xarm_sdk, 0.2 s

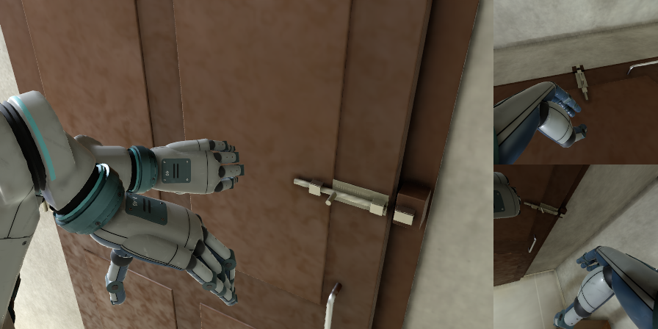R 450 -216 1395, 0 0 -100, 100 0 0, 93, tips 15 -10 122, 21 103 119, 4 105 123, -13 105 119, -28 101 98. L 534 54 1342, 49 73 -49, -87 46 -18, 25, tips 15 -28 122, 21 -68 123, 4 -67 122, -12 -68 120, -27 -70 108. Camera 463 -609 1798, 14 82 -55, 98 -18 -1
right.set_servo_cartesian([449.6, -216.3, 1394.6, 179.9, 0.0, 90.0])
right.set_gripper_position(850)
right.move_thumb(14.8, -9.7, 122.0)
right.move_index(21.3, 103.4, 119.1)
right.move_middle(3.9, 104.9, 122.9)
right.move_ring(-12.6, 105.4, 119.5)
right.move_little(-28.4, 101.5, 98.4)
left.set_servo_cartesian([534.4, 54.1, 1342.1, -159.9, 58.8, -100.6])
left.set_gripper_position(225)
left.move_thumb(15.2, -27.8, 122.3)
left.move_index(21.2, -67.6, 123.0)
left.move_middle(4.1, -67.4, 122.3)
left.move_ring(-12.5, -67.7, 119.8)
left.move_little(-27.2, -70.1, 107.6)

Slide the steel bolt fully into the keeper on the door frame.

left.set_servo_cartesian([561.5, 35.7, 1333.2, -155.5, 67.3, -99.7])
left.set_gripper_position(224)
left.move_thumb(15.2, -28.0, 122.4)
left.move_index(21.2, -67.0, 123.2)
left.move_middle(4.1, -67.7, 122.1)
left.move_little(-27.3, -70.2, 107.9)
